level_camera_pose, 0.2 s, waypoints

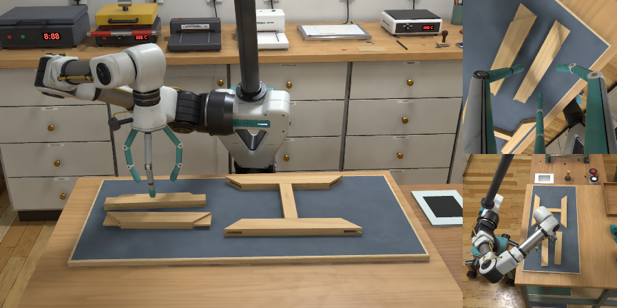R -192 624 1126, 0 100 0, -4 0 100, 81, tips 0 -47 200, 41 23 200, -41 24 200. Camera 692, -1 44 90, 100 1 0
R452656532500600500496500600081t500500500i500500500m500500500

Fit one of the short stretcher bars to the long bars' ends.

R452661531500600500496500600082
